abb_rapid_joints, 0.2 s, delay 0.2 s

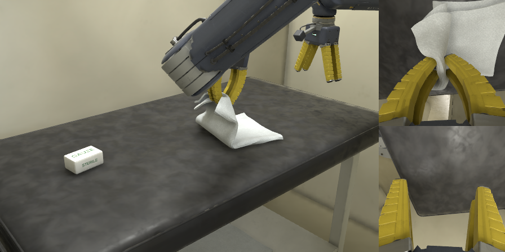R joints 60 29 -76 97 100 -111 11, 566 -125 134, 0 0 -100, 100 0 0, 110. L joints 42 26 -52 96 97 -142 103, 565 209 102, 0 17 -98, 0 -98 -17, 11. Camera -363 757 474, 83 -40 -38, -44 -90 0
T_ROB_R: MoveAbsJ [59.7,28.8,-76.4,97.1,99.8,-111.2,10.9], vmax, fine, tool0;
T_ROB_R: g_MoveTo 110.2;
T_ROB_L: MoveAbsJ [41.8,26.3,-52.0,95.5,96.9,-142.0,103.3], vmax, fine, tool0;
T_ROB_L: g_MoveTo 11.0;

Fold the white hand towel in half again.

T_ROB_L: MoveAbsJ [44.8,18.0,-62.4,87.2,92.1,-142.2,109.5], vmax, fine, tool0;
T_ROB_L: g_MoveTo 9.5;
